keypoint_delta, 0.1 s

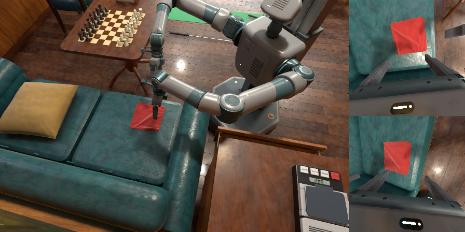R -159 979 810, -10 90 -42, 21 44 87, 128. L -137 957 602, -15 99 3, 21 0 98, 128. Camera 1604, -4 87 49, 100 5 0

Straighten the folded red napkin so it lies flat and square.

done
